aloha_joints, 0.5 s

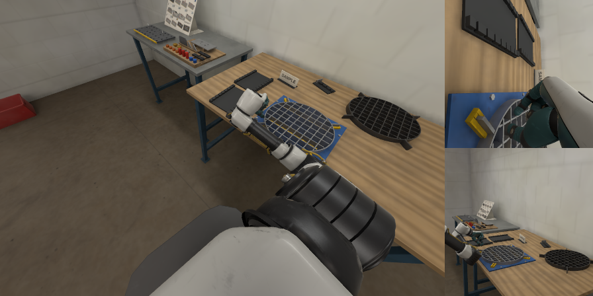R joints 4 46 112 -6 -98 27, 379 -550 77, -30 -53 -79, 82 -56 6, 6, tips 15 32 124, 16 62 125, 6 43 74, -10 40 66, -21 39 60. Torso joints 316. Base. Head -38 52. Camera 76 -51 556, 44 -38 -82, -62 -79 3
[0.063, 0.799, 1.963, -0.111, -1.706, 0.471, 0.06, 0.015, 0.032, 0.124, 0.016, 0.062, 0.125, 0.006, 0.043, 0.074, -0.010, 0.040, 0.066, -0.021, 0.039, 0.060, 0.316, 0.000, 0.000, 0.000, -0.664, 0.908]

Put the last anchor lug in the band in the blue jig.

[0.227, 0.970, 1.701, 0.149, -1.385, 0.256, 0.06, 0.015, 0.032, 0.124, 0.015, 0.062, 0.125, 0.006, 0.043, 0.074, -0.010, 0.040, 0.066, -0.021, 0.039, 0.060, 0.316, 0.000, 0.000, 0.000, -0.664, 0.908]
